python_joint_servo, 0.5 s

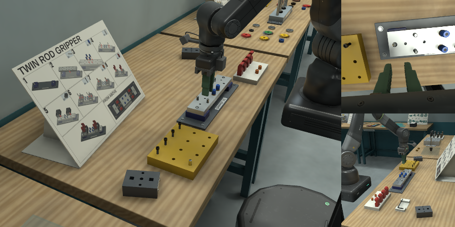R joints -51 32 98 0 50 51, 381 292 116, 0 -1 -100, 0 -100 1, 22. Torso joints 501. Base. Camera 53 1173 616, 39 -75 -53, -88 -47 1
arm.servo_j([-0.891, 0.562, 1.716, -0.008, 0.864, 0.892])
arm.gripper.move(0.022)
torso.move(0.501)
base.move(0.000, 0.000, 0.000)

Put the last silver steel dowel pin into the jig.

arm.servo_j([-1.118, 0.728, 1.451, 0.000, 0.960, 1.113])
